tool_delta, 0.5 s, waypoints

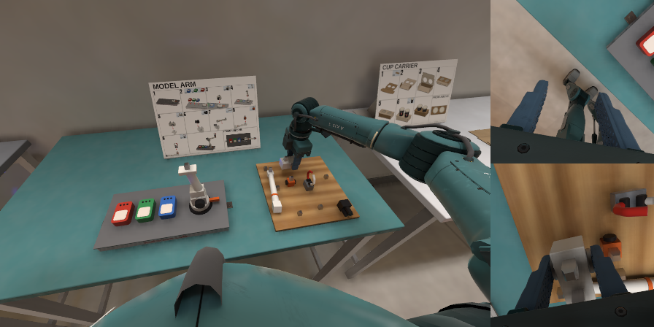R 171 487 494, 0 100 0, 22 0 -98, 42. L -461 304 125, 0 100 0, 75 0 66, 55. Base. Head -10 45. Camera 552, 0 71 71, 100 0 0

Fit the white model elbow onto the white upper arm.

R342537397500500503497 L500500500500500500500 B500500500
